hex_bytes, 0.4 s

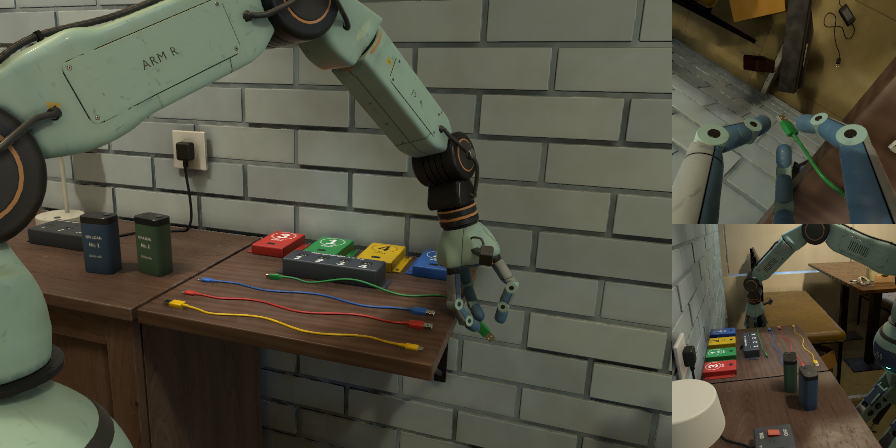R 234 371 834, 28 95 -12, -88 30 37, 32, tips 0 -24 147, 21 11 147, -21 12 147. Base. Camera 1159, 0 26 97, 100 -1 0

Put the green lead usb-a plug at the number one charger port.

80B81E85C800800800C458008008007FE8247FF800800800800800800
